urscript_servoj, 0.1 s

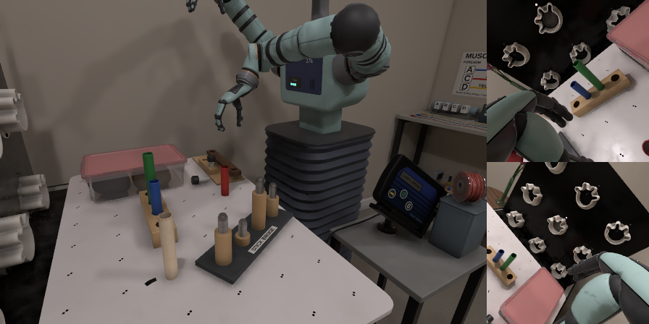R joints 142 58 -86 98 -109 106 -143, 428 -68 557, 0 0 -100, 100 0 0, 81, tips 13 -10 103, 18 89 104, 3 89 105. L joints 96 54 -83 125 92 -107 139, 451 103 248, 0 0 -100, -98 -20 0, 53, tips 13 -6 105, 18 -72 106, 4 -72 105. Torso joints 273. Base. Camera 814 762 429, -49 -79 -36, -85 52 1
servoj([2.4739, 1.0168, -1.5021, 1.7171, -1.9097, 1.8489, -2.5024]) # right
rq_move(0) # right
set_thumb([0.013, -0.010, 0.103]) # right
set_index([0.018, 0.089, 0.104]) # right
set_middle([0.003, 0.089, 0.105]) # right
servoj([1.6669, 0.9450, -1.4407, 2.1839, 1.6118, -1.8626, 2.4338]) # left
rq_move(87) # left
set_thumb([0.013, -0.006, 0.105]) # left
set_index([0.018, -0.072, 0.106]) # left
set_middle([0.004, -0.072, 0.105]) # left
set_torso([0.273])
set_base([0.000, 0.000, 0.0000])

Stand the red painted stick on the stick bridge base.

servoj([1.6209, 0.8119, -1.5128, 2.1349, 1.5262, -1.8890, 2.5739]) # left
rq_move(86) # left
set_middle([0.004, -0.073, 0.105]) # left
